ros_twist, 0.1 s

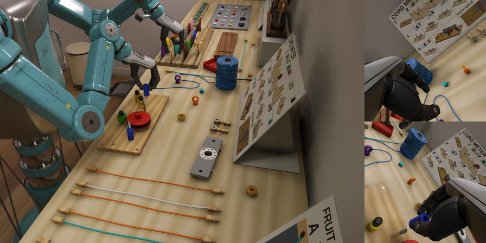R 411 2 133, 1 0 -100, 100 1 1, 12, tips 15 33 124, 21 59 124, 4 61 125. L 536 180 175, 0 0 -100, -95 30 0, 17, tips 15 -25 124, 15 -69 126, 7 -44 74. Base. Camera 376 -909 643, 14 79 -59, 98 -18 -1

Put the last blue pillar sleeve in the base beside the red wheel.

right_twist: {linear: {x: -0.033, y: 0.008, z: -0.009}, angular: {x: 0.00, y: 0.00, z: 0.00}}
right_gripper: {position: 0.000}
right_thumb: {thumb_x: 0.000, thumb_y: 0.000, thumb_z: 0.000}
right_index: {index_x: 0.000, index_y: 0.000, index_z: 0.000}
right_middle: {middle_x: 0.000, middle_y: 0.000, middle_z: 0.000}
left_twist: {linear: {x: 0.000, y: 0.000, z: 0.000}, angular: {x: 0.00, y: 0.00, z: 0.00}}
left_gripper: {position: 0.016}
left_thumb: {thumb_x: 0.000, thumb_y: 0.000, thumb_z: 0.000}
left_index: {index_x: 0.000, index_y: 0.000, index_z: 0.000}
left_middle: {middle_x: 0.000, middle_y: 0.000, middle_z: 0.000}
cmd_vel: {linear: {x: 0.000, y: 0.000}, angular: {z: 0.00}}
